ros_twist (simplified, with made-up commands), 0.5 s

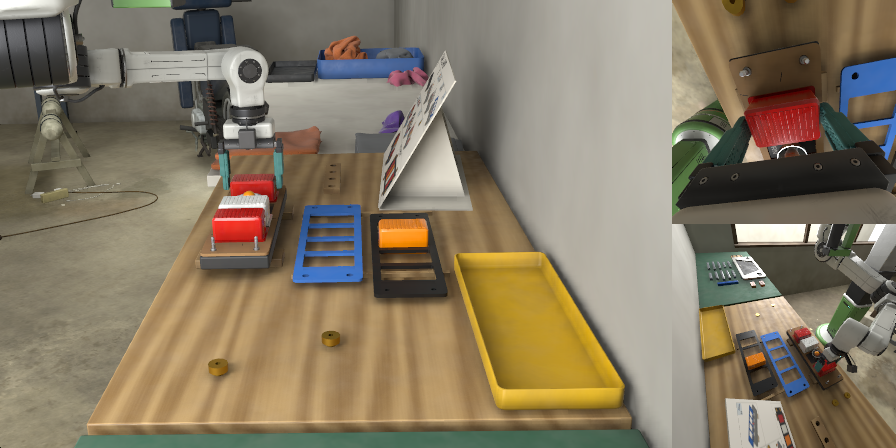R 466 482 79, 1 0 -100, 98 19 1, 94. Base. Camera 937 -939 533, -20 92 -35, 98 20 -3

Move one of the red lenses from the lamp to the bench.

twist: {linear: {x: 0.001, y: -0.001, z: 0.002}, angular: {x: 0.00, y: 0.00, z: 0.00}}
gripper: {position: 0.076}
cmd_vel: {linear: {x: 0.000, y: 0.000}, angular: {z: 0.000}}
